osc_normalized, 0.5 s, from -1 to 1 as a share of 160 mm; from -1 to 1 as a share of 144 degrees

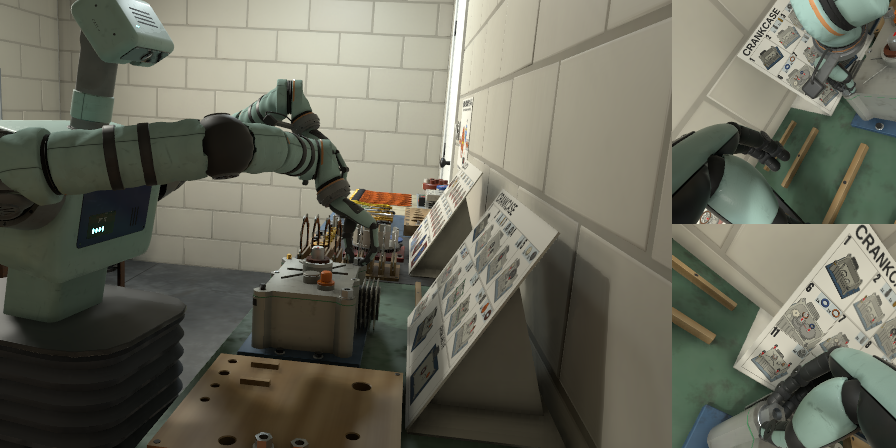R 497 192 978, 0 -1 -100, 99 -16 0, 11, tips 11 27 105, 18 51 106, 3 50 105. L 365 361 1093, 1 0 -100, -98 19 -1, 66, tips 13 0 105, 20 -79 106, 5 -78 105. Camera 741 -872 1241, -26 95 -18, 96 28 6

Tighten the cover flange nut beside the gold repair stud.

[-0.002, 0.004, 0.003, -0.001, 0.000, 0.032, 0.62, -0.028, -0.076, 0.020, 0.001, 0.060, 0.015, -0.005, 0.035, 0.010, 0.000, 0.002, 0.000, 0.000, 0.000, 0.000, -0.64, 0.000, 0.000, 0.000, 0.000, 0.000, 0.000, 0.000, 0.000, 0.000]
